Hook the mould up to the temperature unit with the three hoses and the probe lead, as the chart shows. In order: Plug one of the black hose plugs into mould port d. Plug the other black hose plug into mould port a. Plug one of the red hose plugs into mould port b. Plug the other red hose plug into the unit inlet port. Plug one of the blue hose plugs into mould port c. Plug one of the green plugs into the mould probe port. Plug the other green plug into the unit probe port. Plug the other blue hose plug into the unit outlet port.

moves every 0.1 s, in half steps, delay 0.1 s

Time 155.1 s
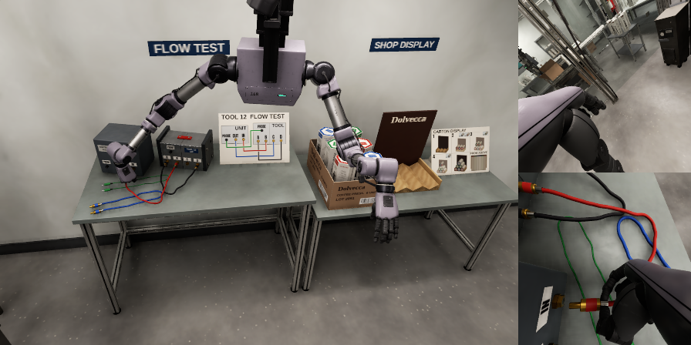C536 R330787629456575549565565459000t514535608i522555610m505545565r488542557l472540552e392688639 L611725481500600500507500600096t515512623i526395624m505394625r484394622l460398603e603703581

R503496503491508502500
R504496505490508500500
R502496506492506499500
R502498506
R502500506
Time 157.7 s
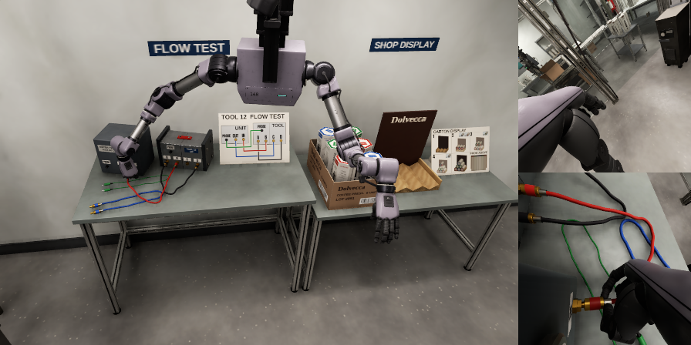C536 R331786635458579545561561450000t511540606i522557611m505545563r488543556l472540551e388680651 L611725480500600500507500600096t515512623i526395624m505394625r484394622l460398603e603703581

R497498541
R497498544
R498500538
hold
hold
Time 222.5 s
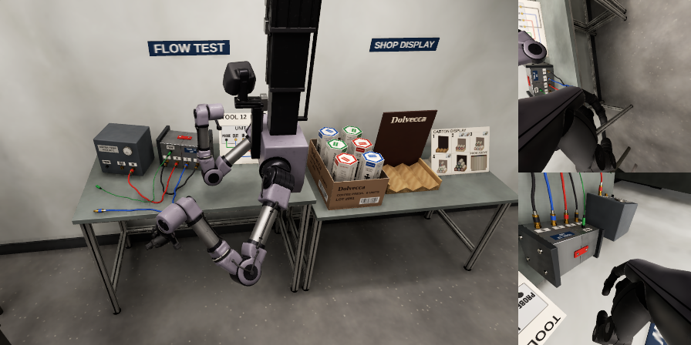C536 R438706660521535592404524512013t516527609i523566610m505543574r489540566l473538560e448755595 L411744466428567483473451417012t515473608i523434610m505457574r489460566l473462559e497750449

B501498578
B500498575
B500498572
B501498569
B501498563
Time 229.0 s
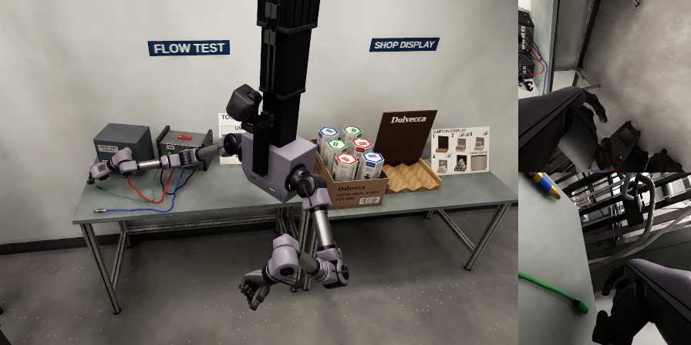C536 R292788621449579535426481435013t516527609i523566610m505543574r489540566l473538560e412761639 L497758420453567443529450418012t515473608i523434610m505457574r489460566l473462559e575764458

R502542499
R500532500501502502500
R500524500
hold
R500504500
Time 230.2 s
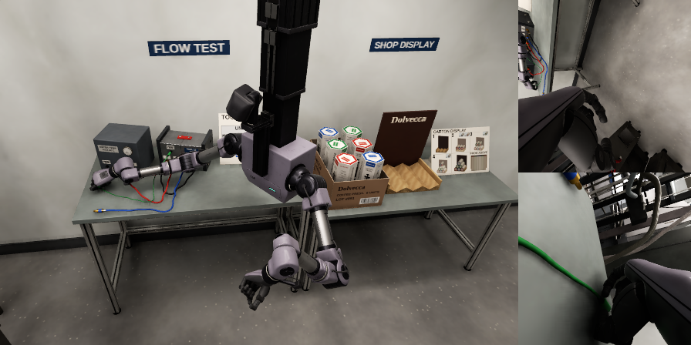C536 R292798621449578536426482435008t515530608i522562610m505543574r489540566l473538560e413765635 L497758420453567443529450418012t515473608i523434610m505457574r489460566l473462559e575764458

Rt500502500i499495500
Rt500503500i499495500
Rt500504500i499495500
Rt501501499i500498499
Rt501503498i500497497m500500498r500500498l500500498
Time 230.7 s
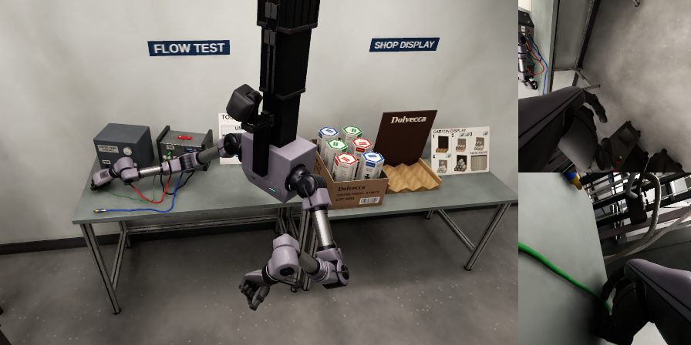C536 R292798620449578536426481435002t515532609i522556610m505543574r489540566l473538560e413765635 L497758420453567443529450418012t515473608i523434610m505457574r489460566l473462559e575764458

Rt502506497i500495496m500500497r500500497
Rm500500497l500500497
R500490500t501507498i500493497m500500497r500500497
R500470500m500500497r500500497l500500498
R497458503500508500500i499492496m500500497l500500498
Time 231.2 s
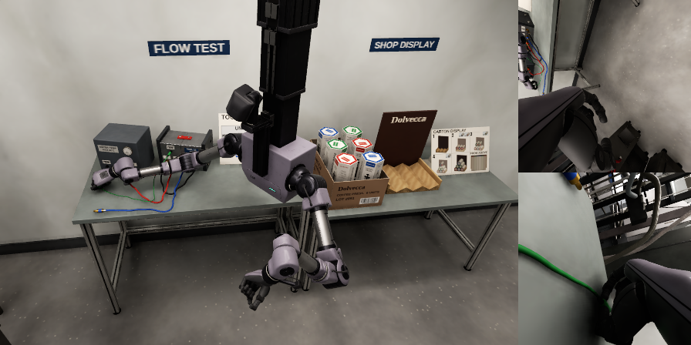C536 R292798620449578536426481435001t516533608i522556610m505543571r489540563l473538557e413765635 L497758420453567443529450418012t515473608i523434610m505457574r489460566l473462559e575764458

R492458509497522503500m500500497r500500497l500500498
R492464512494538505500
R493476516494550508500m500500497r500501497l500501498
R494482518493556511500
R495488519493556514500m500500497r500501498l500501498
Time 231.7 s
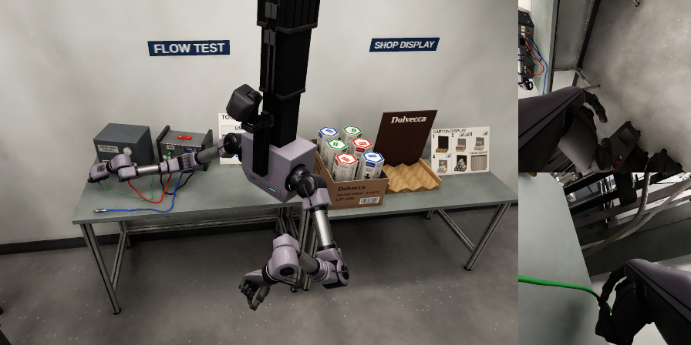C536 R291788624457579544413477456001t515534608i522555610m505544567r489540559l473538554e411764631 L497758420453567443529450418012t515473608i523434610m505457574r489460566l473462559e575764458

R499492521494556515500
R502496522494556515500m500501498r500501499l500501498
R505496522496556517500
R506496523498552517500
R509496524501548517500r500501499
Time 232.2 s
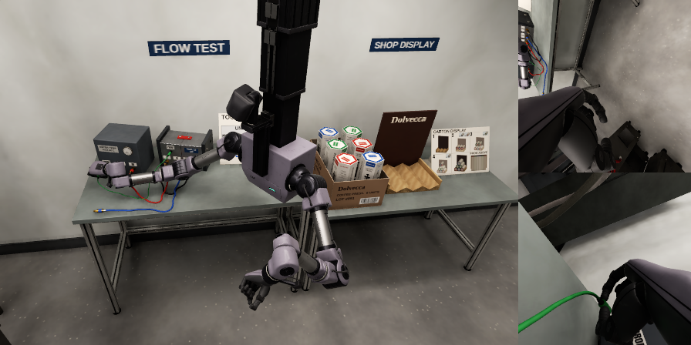C536 R291786630473578557407463506001t515534608i522555610m505544563r488542556l472540552e407764616 L497758420453567443529450418012t515473608i523434610m505457574r489460566l473462559e575764458

R509498521500540516500
R509498521499526511500
R506500526501512504500
R503500526
hold
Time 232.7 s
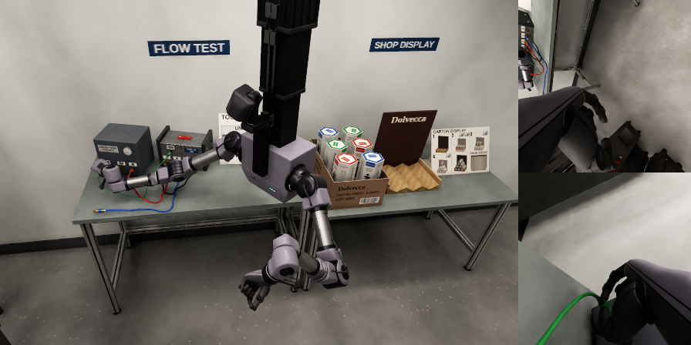C536 R294785636482575563418453533001t515534608i522555610m505545563r488543556l472540551e404759609 L497758420453567443529450418012t515473608i523434610m505457574r489460566l473462559e575764458

R501500502
hold
hold
hold
R499498506500496500500
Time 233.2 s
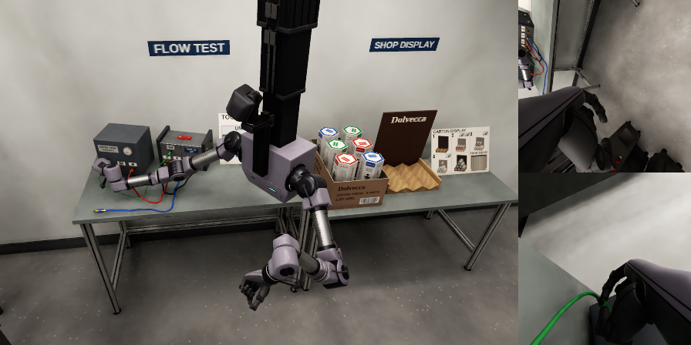C536 R294785638483575564418454532001t515534608i522555610m505545563r488543556l472540551e404760610 L497758420453567443529450418012t515473608i523434610m505457574r489460566l473462559e575764458

R502498509498494501500
R503498510498494501500
R502498509
R499498506
R499500506
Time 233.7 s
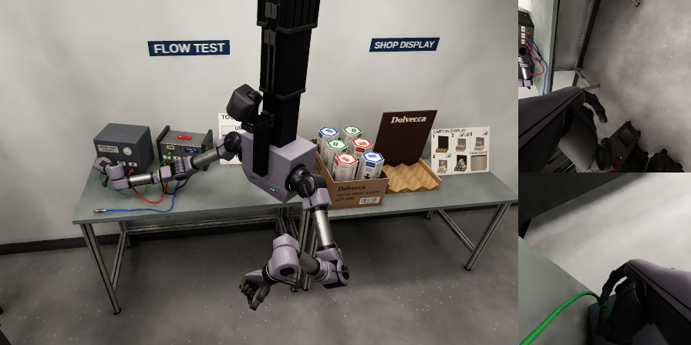C536 R295785640480576562417453530001t515534608i522555610m505545563r488543556l472540551e405762614 L497758420453567443529450418012t515473608i523434610m505457574r489460566l473462559e575764458

R499500506
R501500507
hold
hold
hold
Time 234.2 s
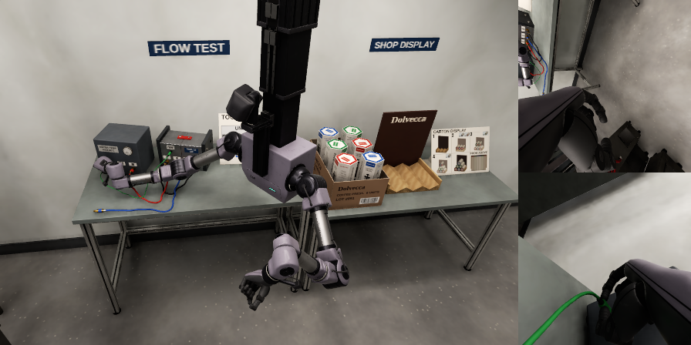C536 R295785641480576562417453530001t515534608i522555610m505545563r488543556l472540551e406762615 L497758420453567443529450418012t515473608i523434610m505457574r489460566l473462559e575764458

R500500500t502513495i499486490m500500501r500500502l500500501
R501500502t504523488i498478481m500500502
R501500504t506529482i498473475m500500501r500500501
R502498509t505525486i498476479m500500499r500500499l500500499
R501498514t505521489i498478482m500501498r500501498l500501498
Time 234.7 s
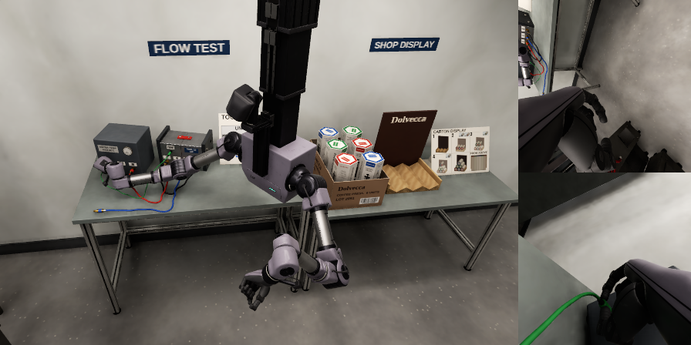C536 R295785641480576562417453530001t514534608i522555610m505545564r488543557l472540552e406762616 L497758420453567443529450418012t515473608i523434610m505457574r489460566l473462559e575764458

R501498520
R502498524t506524487i498476479
R503498523t507527484i498474476
R504498527t507529482i498472474
R504498530i498472473
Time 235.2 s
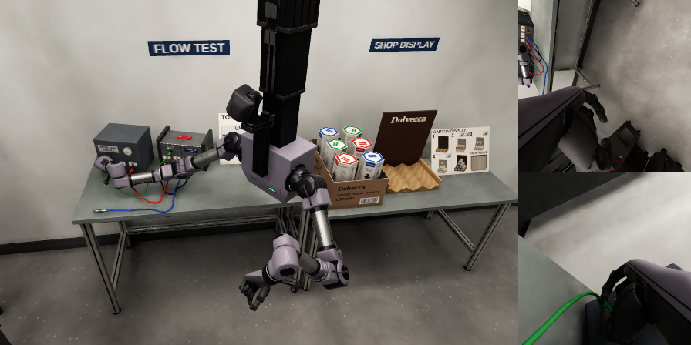C536 R295785643479576562417453530001t514534608i522555610m505546562r488544555l472541550e406762618 L497757419453567443529450418012t515473608i523434610m505457574r489460566l473462559e575764458

Rt507529480i498472475
hold
hold
hold
R500500513
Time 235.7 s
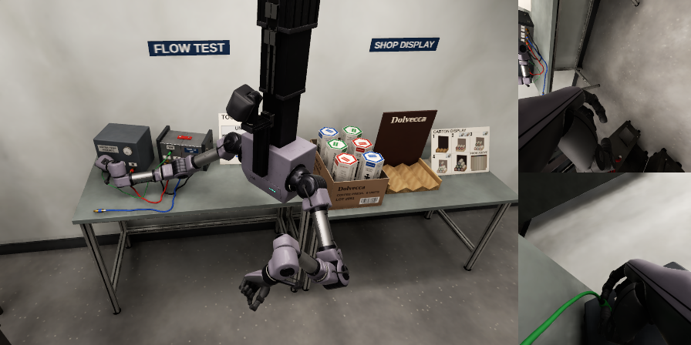C536 R295785644479576562417453530001t514535608i522556610m505546562r488544555l472541550e407763620 L497757419453567443529450418012t515473608i523434610m505457574r489460566l473462559e575764458

R498502504
R497502500
R497502500
R497502500
hold
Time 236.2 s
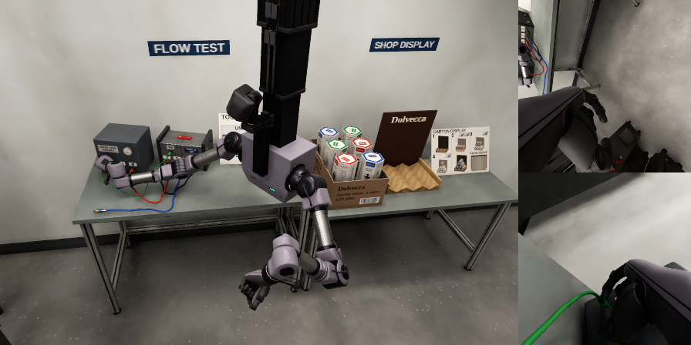C536 R295785644480576562417453530000t513536608i522556611m505546562r488544555l472541550e406762618 L497758420453567443529450418012t515473608i523434610m505457574r489460566l473462559e575764458

hold
R497500497
R496500495
hold
hold
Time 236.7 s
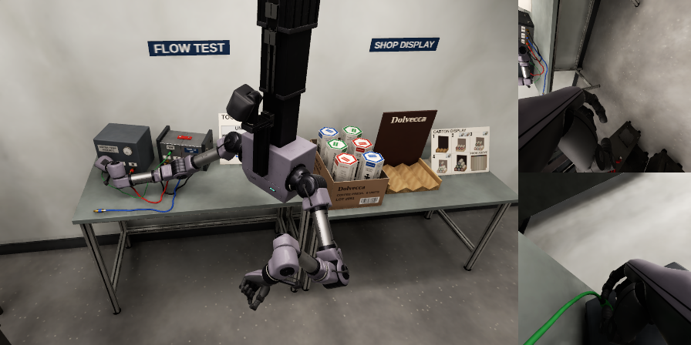C536 R295786644480576563417453530000t512536607i522556611m505546562r488544555l472541550e406762617 L497758420453567443529450418012t515473608i523434610m505457574r489460566l473462559e575764458

hold
R497500497t505515492i499483488
R500500497t501500500i500499500
Rt500499500i500501500
R500500497
R502502499t500499500i500501500
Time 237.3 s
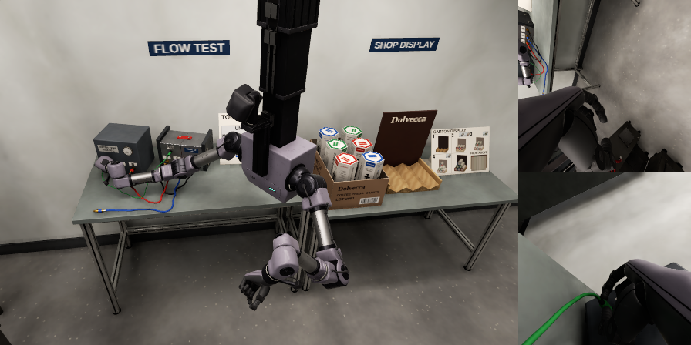C536 R295785644480576562417453530001t512535608i522557612m505546562r488544555l472541550e406762617 L497758420453567443529450418012t515473608i523434610m505457574r489460566l473462559e575764458

R502498499i500501500
R506482485t501495500i501505499m500500501
R507468468500498497500t502492500i501509498m500499505r500498504l500498504
R505470449499480493500t503492500i501509498m500498507r500497506l501497505
R502480439500460487500t502496501i500505499m500498507r500499506l500499505
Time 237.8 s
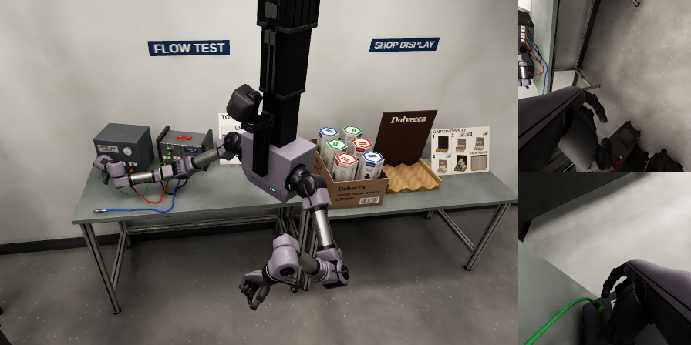C536 R296781639479576562415455528010t513529608i522564610m505545565r488542557l472540552e407763617 L497758420453567443529450418012t515473608i523434610m505457574r489460566l473462559e575764458

R503492435502450483500t502499501i500501500m500499507r500499506l500499505
R504498427503444482500r500499505l500499504
R507502424502442483500
R511504426500442484500l500500502
R514508426500442484500m500500501r500500501l500500501
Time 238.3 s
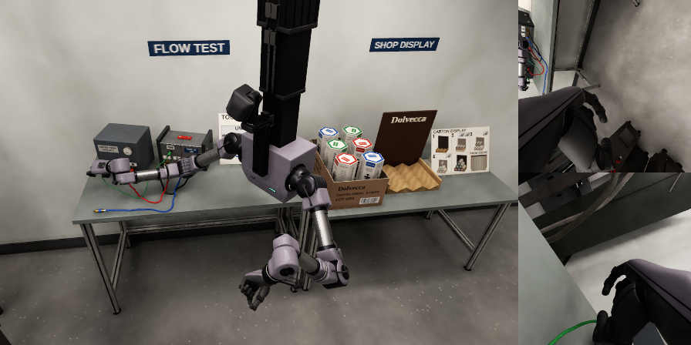C536 R297780619464579550407468483013t515527609i523566610m505543574r489540565l473537559e411767626 L497758420453567443529450418012t515473608i523434610m505457574r489460566l473462559e575764458

R517510426500440484500
R520512424499440486500
R524510426500440487500
R528512427500440490500
R530512429498440491500
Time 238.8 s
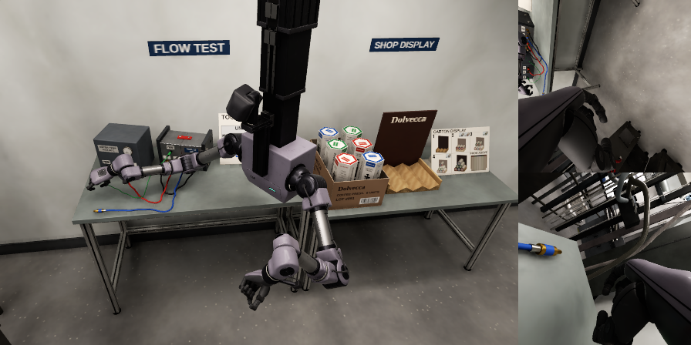C536 R302783598453584528426479436013t515527609i523566610m505543574r489540566l473538559e413766634 L497758420453567443529450418012t515473608i523434610m505457574r489460566l473462559e575764458

R535512430498440491500
R538512430496440493500
R537512438495446494500
R537512444495450497500
R530508455494460499500
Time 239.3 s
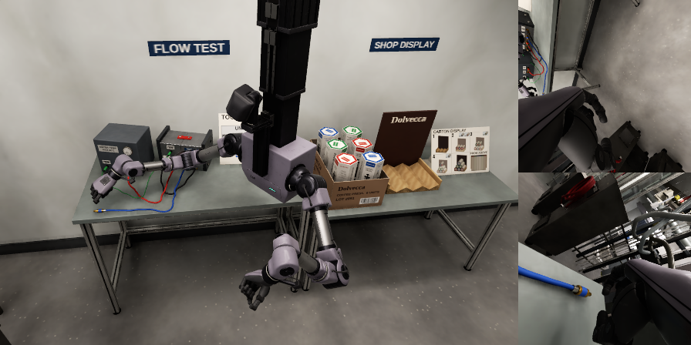C536 R311786579450586501466482408013t515527609i523566610m505543574r489540566l473538559e413763638 L497758420453567443529450418012t515473608i523434610m505457574r489460566l473462559e575764458

R523506465494470499500
R512502483496484498500
R503500495499494498500
hold
hold
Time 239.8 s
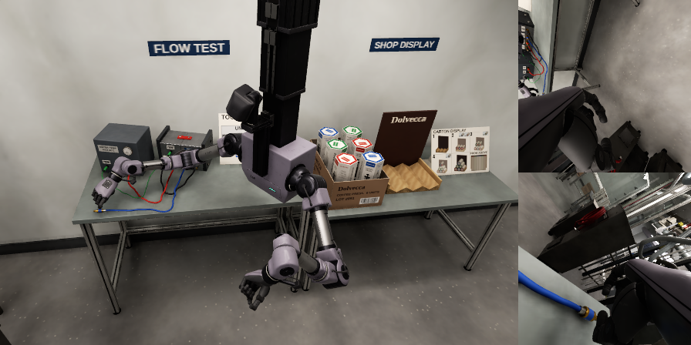C536 R315787573451586490484479404013t515527609i523566610m505543574r489540566l473538559e412762638 L497758420453567443529450418012t515473608i523434610m505457574r489460566l473462559e575764458

R500518503
R500534503
R500546503
R500542503499500498500
R500536503
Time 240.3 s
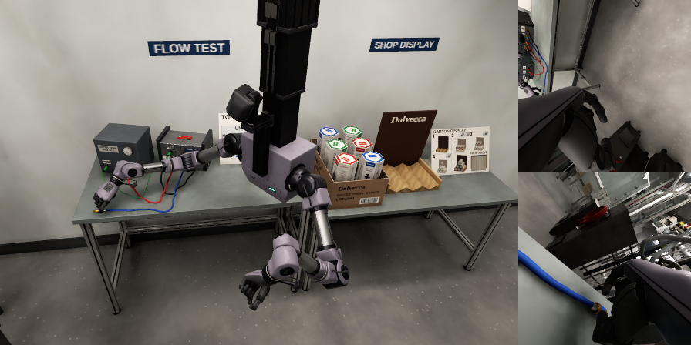C536 R315794573451587489484479404013t515527609i523566610m505543574r489540566l473538559e413764637 L497758420453567443529450418012t515473608i523434610m505457574r489460566l473462559e575764458

R500524500
R500512500
R500504500
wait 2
Rt501502501i500496500
Rt500504501i499495500
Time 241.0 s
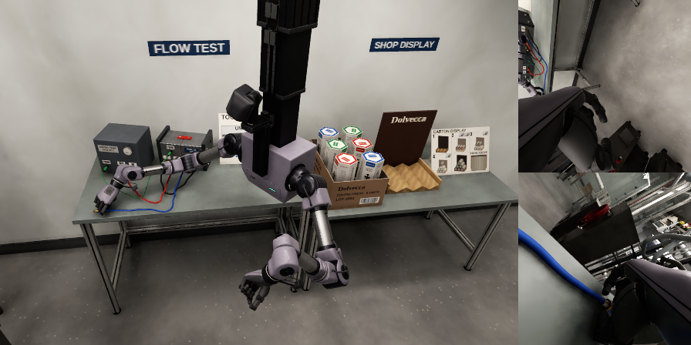C536 R315798574451587489484479404012t515527608i523566610m505543574r489540566l473538559e414766636 L497758420453567443529450418012t515473608i523434610m505457574r489460566l473462559e575764458

Ri499495500
Ri499495500
Rt501502500i500495500
Rt501502500i500495500
Rt501503500i500495500
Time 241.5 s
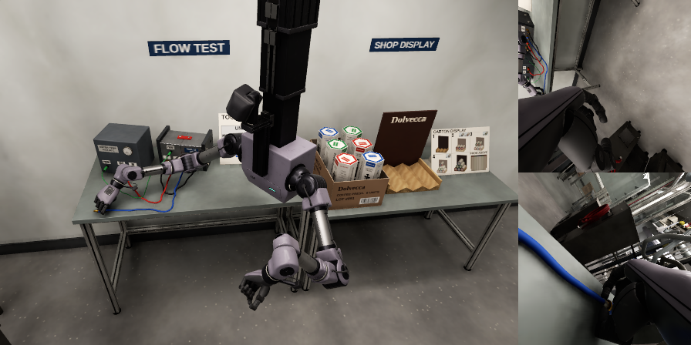C536 R315799574452587489484479404003t515532608i522558610m505543574r489540566l473538559e414766636 L497758420453567443529450418012t515473608i523434610m505457574r489460566l473462559e575764458

Rt501503500i500495500
Rt501499500i500499499
Rt501502499i500498498m500500499r500500499
Rt501504497i500496496m500500497r500500497l500500498
Rt501505498i499495497
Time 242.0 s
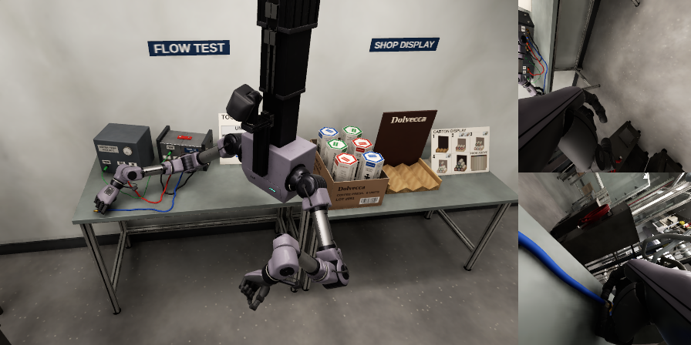C536 R315799574452587489484479404001t515533608i522555609m505543574r489540566l473538559e414766636 L497758420453567443529450418012t515473608i523434610m505457574r489460566l473462559e575764458

R500490500m500500497r500500497l500500497
R499468498t501502499i500497499m500500497r500500497
R494452508502510499500m500500497l500500498
R486450524503526495500m500500497r500501497l500500498
R482456541502542493500l500501498
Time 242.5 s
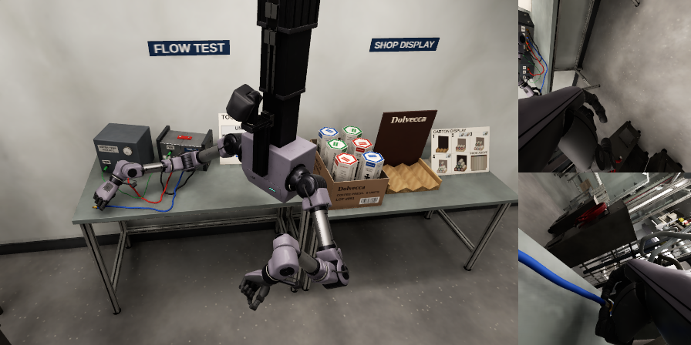C536 R314792575452587492478480404001t515533608i522555609m505543569r489540561l473538556e413764637 L497758420453567443529450418012t515473608i523434610m505457574r489460566l473462559e575764458

R479464553502552493500
R480470561502558493500t501504499i500496498m500501499l500501499
R482472564502560496500t501505499m500501498r500501499l500501499
R485476564502560499500i500495498m500501498r500501498l500501498
R488478567500562500500t501506498m500500497
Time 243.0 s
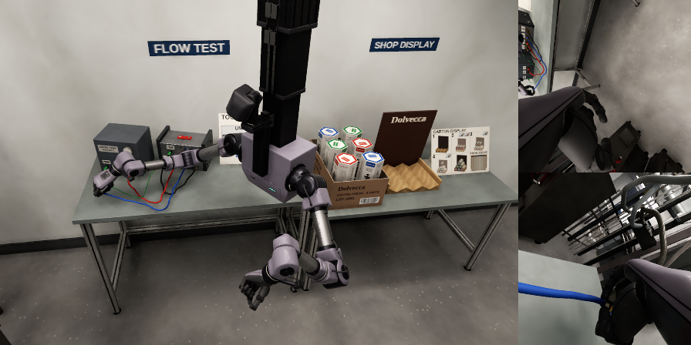C536 R310783591460590516434483427001t515533608i522554609m505544566r488542559l473539554e413762640 L497758420453567443529450418012t515473608i523434610m505457574r489460566l473462559e575764458

R492480569500562503500t501507498i499493497m500500497r500501498l500501498
R495484569499560506500t501507497
R499486571498562507500m500501499
R503490570499562508500t502508497r500500499l500500499
R507496565500558510500
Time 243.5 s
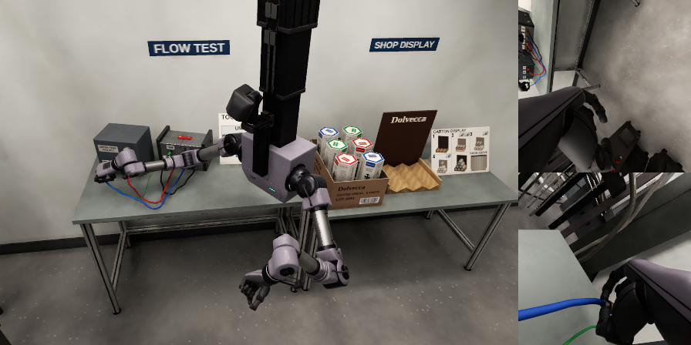C536 R309778610471590533406479474001t514534608i521554610m505545563r488543556l472540551e414763640 L497758420453567443529450418012t515473608i523434610m505457574r489460566l473462559e575764458

R508504560500558513500
R512514555501558517500
R517524546504556520500
R519532536505552522500
R519538526507542521500
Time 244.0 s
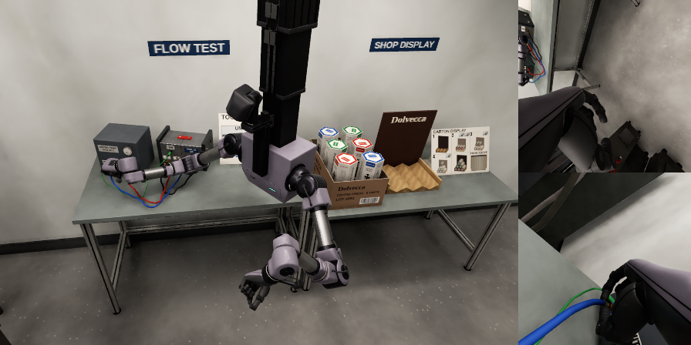C536 R312781625478586546410464523001t514534608i521554610m505545563r488543556l472540551e415768635 L497758420453567443529450418012t515473608i523434610m505457574r489460566l473462559e575764458

R512532524507528515500
R507518528504514507500
R503504526t502507497
Rt502505499i500495498
R500500503t502504499i500496498m500499501r500499502l500500501
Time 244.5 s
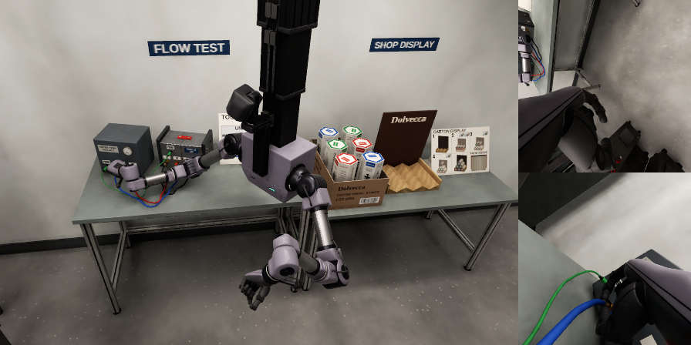C536 R315785632479582553419455537001t514534608i521554610m505545563r488543556l472540551e418772632 L497758420453567443529450418012t515473608i523434610m505457574r489460566l473462559e575764458

Rm500499502l500499502
Rm500499503r500499503
Rt501505498l500499502
R501500502500504500500
R500500503497510500500
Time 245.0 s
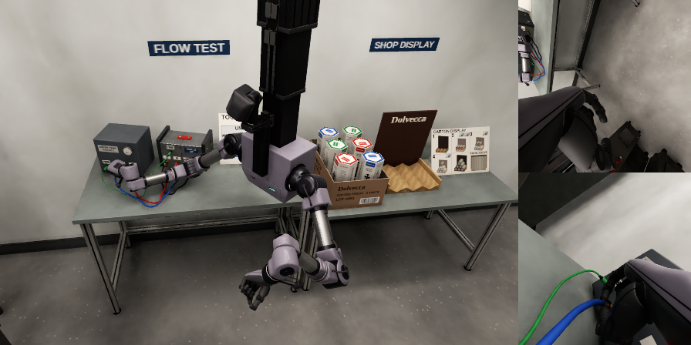C536 R315785632479582553418455537001t514533609i521554610m505544566r488542559l473539553e418772633 L497758420453567443529450418012t515473608i523434610m505457574r489460566l473462559e575764458

R501500504494514499500
R499498506494514499500
R501500507497512500500
R501498507
R501500507
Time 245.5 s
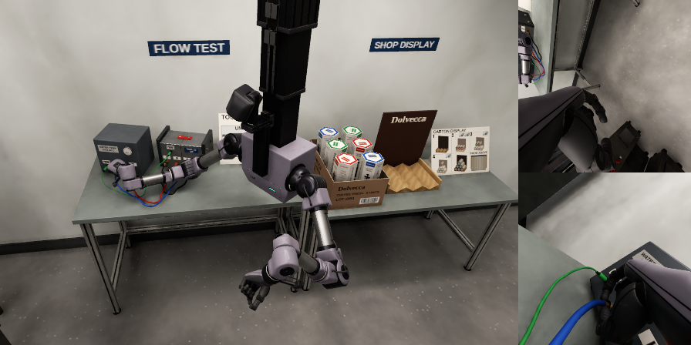C536 R315786633485584552423457547001t514533609i521554610m505544566r488542559l473539553e416771629 L497758420453567443529450418012t515473608i523434610m505457574r489460566l473462559e575764458

R501500507
R499500506
R499498506
R499500506
hold
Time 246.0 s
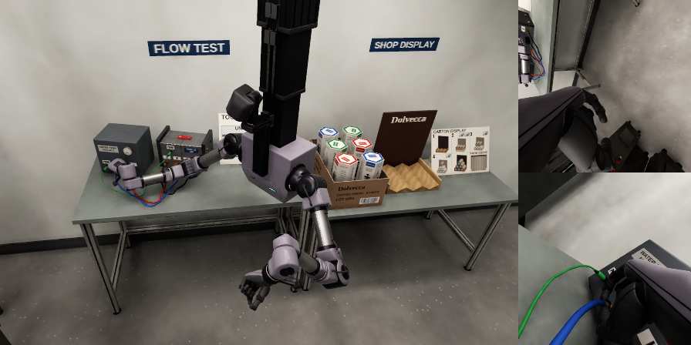C536 R315785635485584552423457547001t514533609i521554610m505544566r488542559l473539553e416771630 L497758420453567443529450418012t515473608i523434610m505457574r489460566l473462559e575764458

hold
hold
R502498506t502507497i500494496
R505498512t502509496i499492495m500500499r500500499l500501499
R504498517t502510496i499491495m500501498r500501498
R503500523t503512495i499489494l500501498
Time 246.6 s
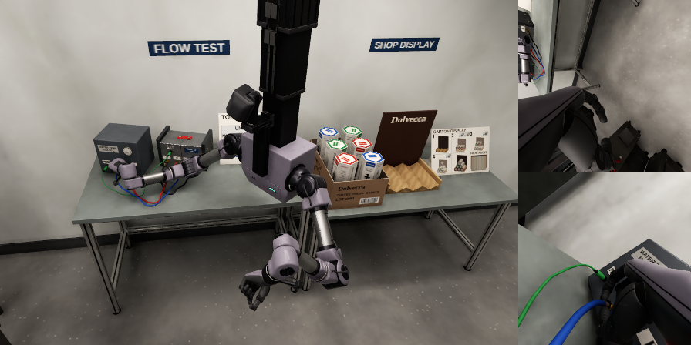C536 R316785636485584552423457547001t514533608i521554610m505544566r488542559l473539553e416770632 L497758420453567443529450418012t515473608i523434610m505457574r489460566l473462559e575764458

R503500526t503513494i499488493m500501498r500501498
R505498525t503515493i499487491
R506498529t504517492i499486490
R506498536t504519491i499484489m500500499
hold
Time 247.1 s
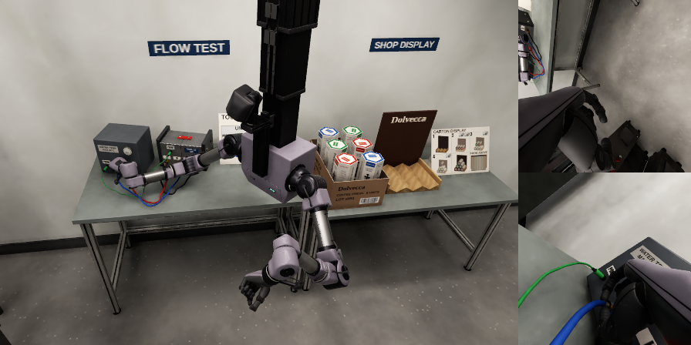C536 R316785637484585551423457547001t514533608i521553609m505545563r488543556l472540551e417769636 L497757419453567443529450418012t515473608i523434610m505457574r489460566l473462559e575764458

hold
hold
R501502523
R497504518
R499504527
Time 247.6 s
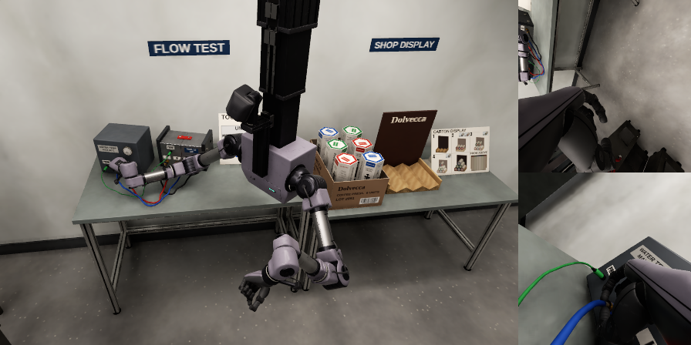C536 R316786638484585551423457547001t514533608i521553610m505545563r488543556l472540551e417769636 L497757419453567443529450418012t515473608i523434610m505457574r489460566l473462559e575764458

R501500533
R504498533
hold
hold
hold
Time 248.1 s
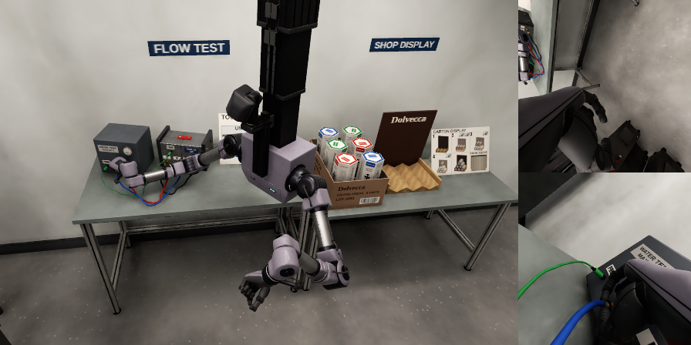C536 R315786639484585551423457547001t514533608i521553609m505545563r488543556l472540551e417769637 L497757419453567443529450418012t515473608i523434610m505457574r489460566l473462559e575764458

R499504511
R495506497
R496506495
R496504498
hold
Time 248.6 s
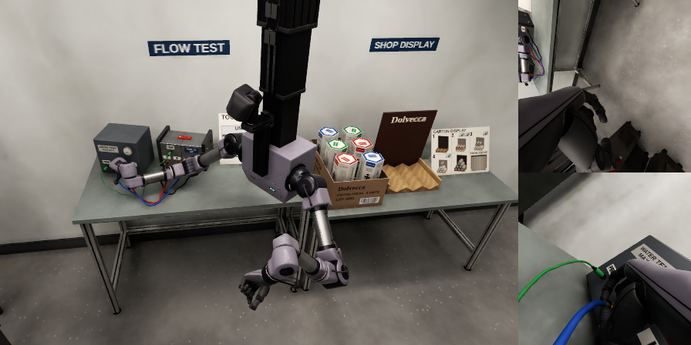C536 R315786638485584552423457548000t514533608i521552609m505545563r488543556l472540551e416770633 L497758420453567443528450418012t515473608i523434610m505457574r489460566l473462559e575764458

hold
R497502497
R496502495
hold
hold
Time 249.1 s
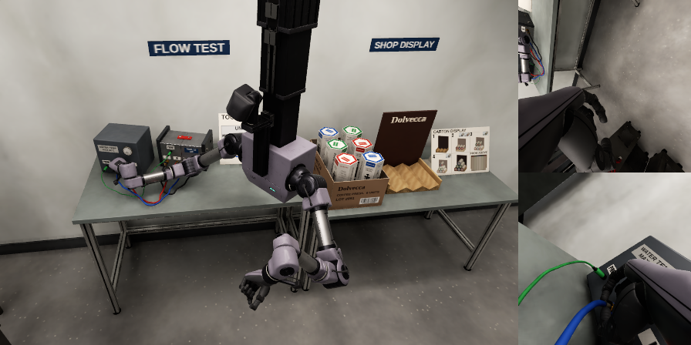C536 R315786638485584552423457548000t513534608i521552609m505545563r488543556l472540551e416770632 L497758420453567443529450418012t515473608i523434610m505457574r489460566l473462559e575764458

R499500498t505518491i499486490
R501500502t504509497i500494496m500499502r500499502l500499501
Rt503492503i501513503m500498507r500499505l500499504
R500496497t503482505i503527505m500500508r500498509l500500506
R504480486t503478505i503529505m500499509r500498507l500500506
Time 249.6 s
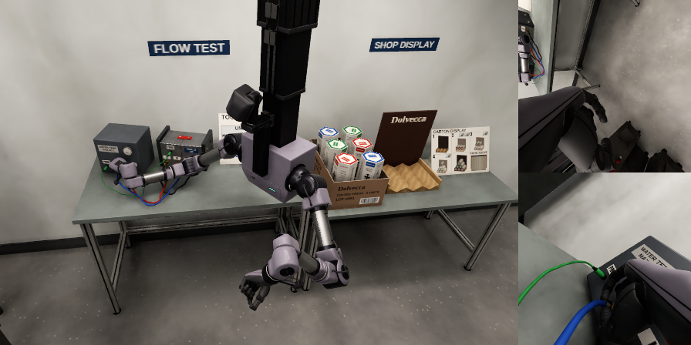C536 R315786638485584552423457547003t514532610i522558611m505544567r488542559l473539554e416770633 L497758420453567443529450418012t515473608i523434610m505457574r489460566l473462559e575764458

R506458472t501482502i502519502m500500506r500499505l500499504
R503438451t500492500i501506500l500498503
R497430433500502500500r500500501
R496422420i500499500
R498420416
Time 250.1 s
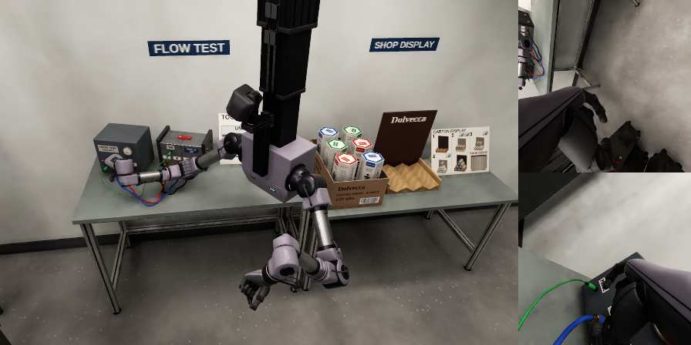C536 R316772626485584552423457548036t516512613i524582614m505543574r489540566l473538560e413769625 L497758420453567443529450418012t515473608i523434610m505457574r489460566l473462559e575764458

R502420418
R502422418
R503430425
R505434431
R505450447500498500500
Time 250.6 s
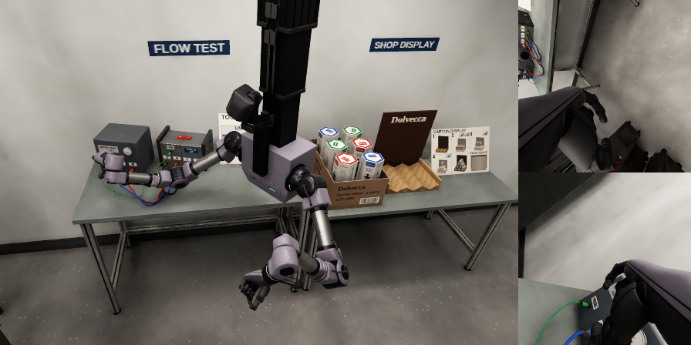C536 R316752605485584552424457548035t516512613i524581614m505544574r489540566l473537560e406763600 L497758420453567443529450418012t515473608i523434610m505457574r489460566l473462559e575764458

R504462461
R502480480
hold
hold
hold
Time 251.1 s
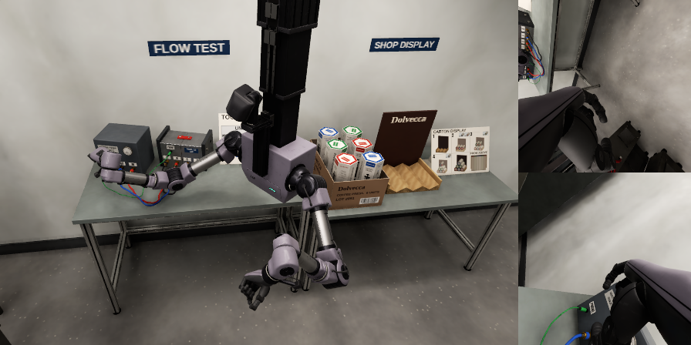C536 R317745598485584552423457547035t516512613i524581614m505544574r489540566l473537560e405758590 L497758420453567443529450418012t515473608i523434610m505457574r489460566l473462559e575764458

R500500500
hold
hold
hold
hold
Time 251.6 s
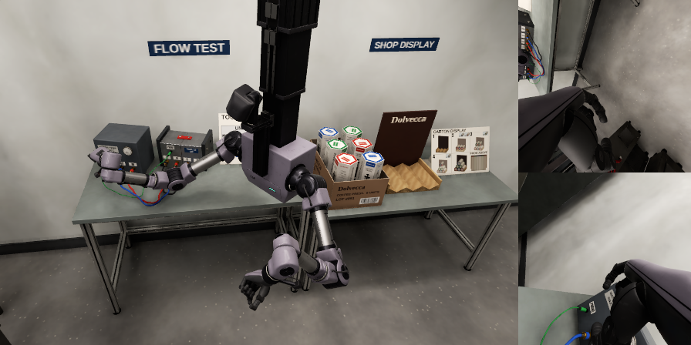C536 R317745598485584552423457547035t516512613i524581614m505544574r489540566l473537560e405759590 L497758420453567443529450418012t515473608i523434610m505457574r489460566l473462559e575764458

hold
hold
hold
hold
hold
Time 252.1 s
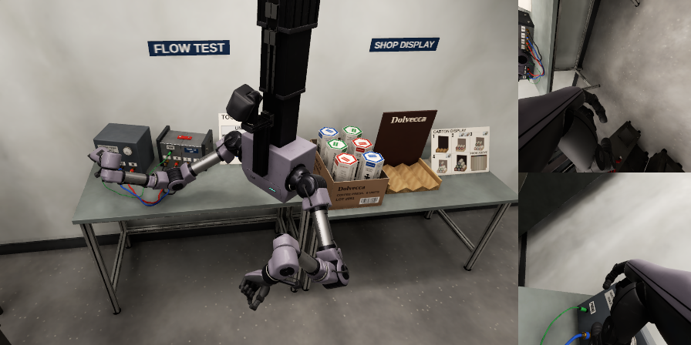C536 R317745598485584552423457547035t516512613i524581614m505544574r489540566l473537560e405759590 L497758420453567443529450418012t515473608i523434610m505457574r489460566l473462559e575764458

done
